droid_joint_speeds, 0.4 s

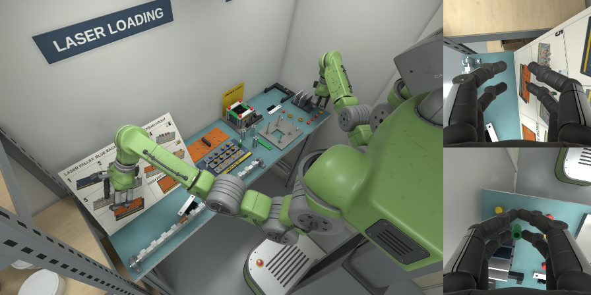R joints 35 -7 96 18 117 140 -13, 423 -478 70, -12 -10 -99, -21 98 -7, 0, tips 19 -5 146, 18 8 146, -18 13 146, -18 -16 146. L joints 28 16 72 32 110 126 -86, 533 555 168, 4 50 -87, 100 -7 0, 30, tips 18 23 146, 18 -23 146, -18 -23 146, -18 23 147. Torso joints 680. Base. Camera 46 508 874, 48 -40 -78, -64 -77 0

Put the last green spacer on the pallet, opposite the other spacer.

[-0.42, -0.93, -0.02, 1.57, 0.03, 0.17, -0.59, 1.00, 0.000, 0.000, 0.000, 0.000, 0.000, 0.000, 0.000, 0.000, 0.000, 0.000, 0.000, 0.000, 0.00, 0.01, -0.01, 0.00, 0.00, 0.00, 0.00, 0.77, 0.000, 0.000, 0.000, 0.000, 0.000, 0.000, 0.000, 0.000, 0.000, 0.000, 0.000, 0.000, 0.000, 0.000, 0.000, 0.000]
